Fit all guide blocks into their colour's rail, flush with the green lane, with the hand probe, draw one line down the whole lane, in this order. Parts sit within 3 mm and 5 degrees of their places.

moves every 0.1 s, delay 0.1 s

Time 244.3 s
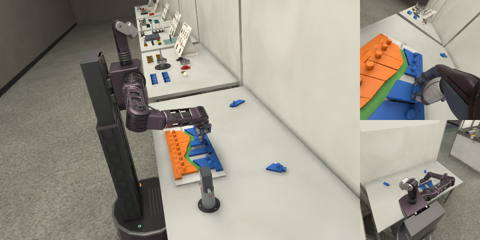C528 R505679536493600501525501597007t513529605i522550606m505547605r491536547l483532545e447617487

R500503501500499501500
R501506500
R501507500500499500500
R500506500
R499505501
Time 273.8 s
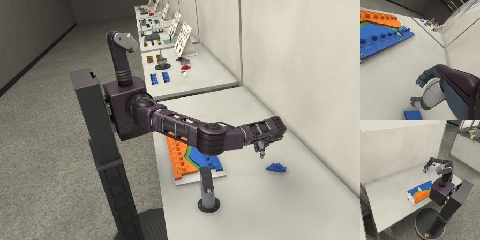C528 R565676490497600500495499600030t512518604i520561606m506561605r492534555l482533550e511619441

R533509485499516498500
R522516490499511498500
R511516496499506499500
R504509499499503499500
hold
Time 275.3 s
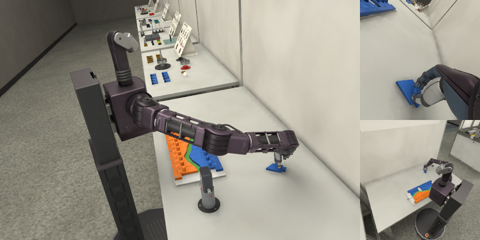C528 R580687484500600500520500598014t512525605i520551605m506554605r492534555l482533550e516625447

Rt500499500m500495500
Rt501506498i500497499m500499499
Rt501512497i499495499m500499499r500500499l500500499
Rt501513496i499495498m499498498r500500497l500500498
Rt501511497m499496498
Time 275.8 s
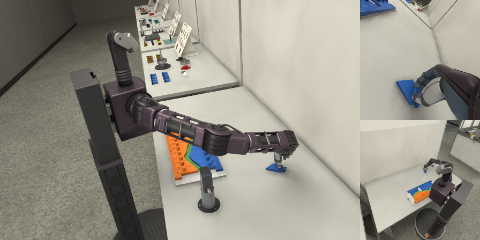C528 R580687484500600500520500598010t513527605i520549606m506550605r492534555l482533550e516625447

R499498501i499494498r500500498l501500498e502496501
R499488501r500500498l501501498
R499476501r500500498
R498472501t501511497r500500498l500500498
R499474500m500495498r500500498l500500498
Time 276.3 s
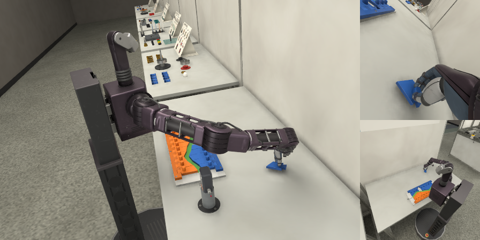C528 R580683484500600500520500598009t512528604i520549606m505550605r492534551l483534546e515622446

R499484500i499493498r500500498
Rr500501498l500501498
R499498501t501512496
hold
Ri498493497r500501499l500501499
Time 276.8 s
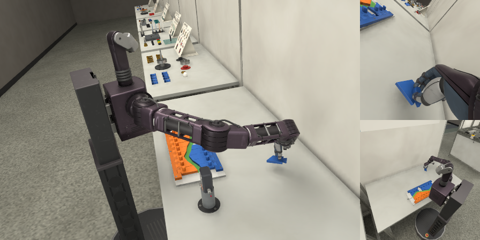C528 R580676484500600500520500598009t512528604i521549606m505550605r492534548l482534544e515619445

hold
Rt502512496l501499501
hold
hold
Rl501499501
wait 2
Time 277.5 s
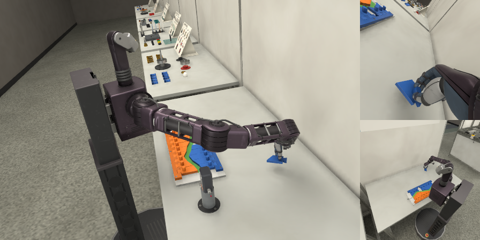C528 R580676484500600500520500598009t512528604i520549605m505550605r492535547l483533544e515619445

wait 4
R489494509500498500500
R478489519500495501500
R467490527500493501500
R461495533501491501500
R457499536501491501500
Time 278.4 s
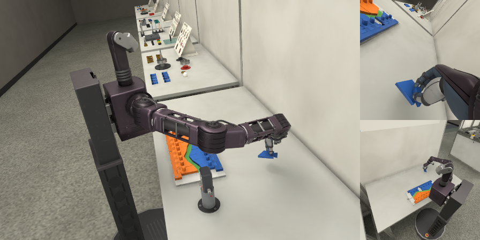C528 R570673491500600500513501599009t512528604i520549605m505550605r492535547l483533544e512618442

R456500537500491501500e494496493
R455500538500490501500e498494497
R456499537500490502500e500496500
R456499537500490502500
R457499537500491501500
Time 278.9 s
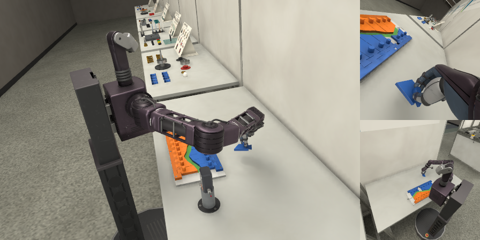C528 R548673509498600499496501600009t512528604i520549605m505550605r492535547l483533544e509616438

R457500537500491501500
R456500537500491502500
R456500538500490502500
R457499537500490501500
R456499537500490501500e518500523
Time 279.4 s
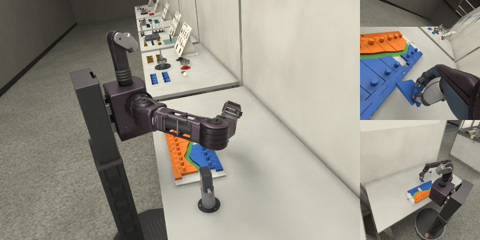C528 R526673528497600498479501598009t512528604i520549605m505550605r492535547l483533544e514617444

R456500537500491501500e520499529
R457502537500491501500e521500532
R460505534500491501500e520501536
R473512522500494501500
R486518512
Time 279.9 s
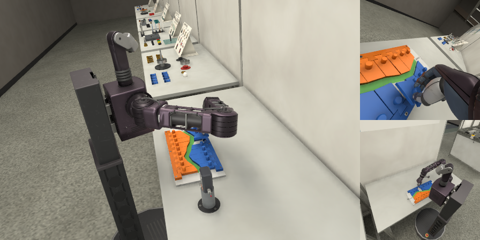C528 R505674545496600497464502593009t512528604i520549605m505550605r492535547l483533544e524617459

R495514504
hold
R499500500
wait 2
R499503500501499500500
R499507500
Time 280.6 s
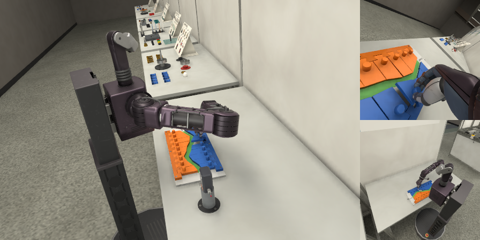C528 R503679546495600497463501593009t512528604i520549605m505550605r492535547l483533544e525619463

R499508500
R499506501500500499500
R499505501
R499506501
R499507501
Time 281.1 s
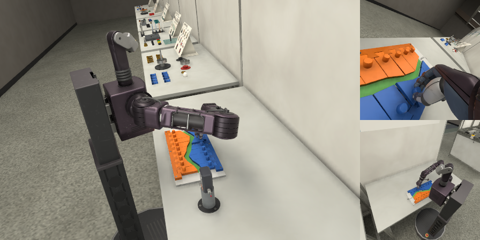C528 R503682546496600498463501593009t512528604i520549605m505550605r492535547l483533544e525621463

R499507501
hold
hold
R499501501
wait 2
Rt501506498i499497499m500498499l500499501
Rt500501500i500500501m500500501l500500501
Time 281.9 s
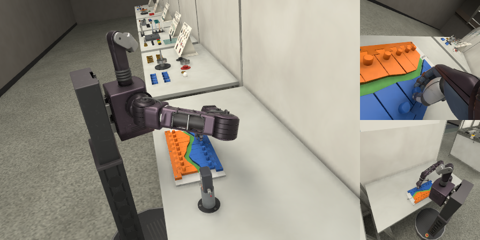C528 R503684546496600498463500593010t512527604i520550606m505550605r492535547l483532545e525623463

Rt500498500i500502500m500502500l500501500
Rt500496500i500504500m500504500l500501499
Rt500491500i500511500m500511500r500500501l500500501
Rt501492500i500510500m500511500r500498503
Rm500512501r500499505l500501503
Rt501499500m500513502r500499503l500500503
Rm501513502r500500502
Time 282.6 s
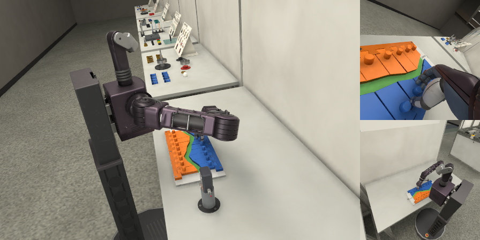C528 R503685546496600498463500593027t512518605i520560606m505554603r492534550l482533546e525623463

Rm501514502r500500502
Rm501515502l500500501
Rm501516503r500500502l500500501
R498491503m501517503l500500501
R498477503m500517503r500500502
R498467503m500515502
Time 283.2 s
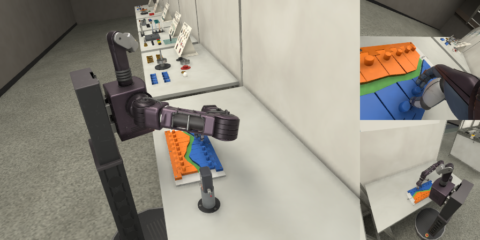C528 R503682546496600498463500593033t513518605i520561605m506566606r492534554l482533549e525622463

R499466501m500499500l501500501
R500475499m500490499
R500488500m500489499
R499497501
Rm500497500
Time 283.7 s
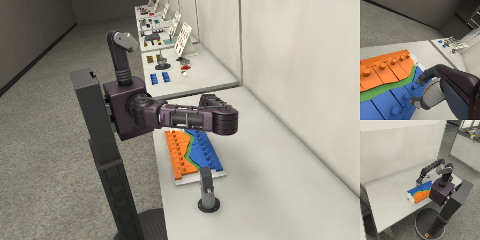C528 R503671546496600498463500593032t513518605i520561605m506564606r492534556l483533550e525616462

hold
Rm500499500
hold
B498501497
B492504487
B483508472
B474512456
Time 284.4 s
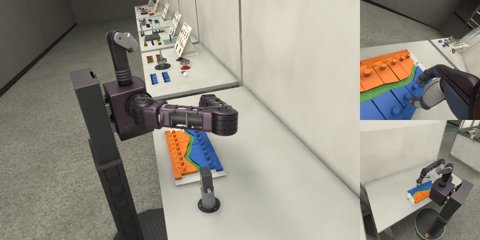C528 R503671545496600498464500593030t513518605i520561605m506561606r492534556l483533550e523616461

B466515443
B461518434
B457521428
B455523424
B455522424
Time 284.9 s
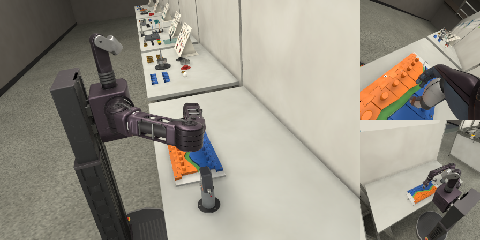C528 R486671530496600499483500599030t513518605i520561605m506561606r492534556l483533550e489616443

B458521427
B462519435
B467516444
B474511457
B483507472
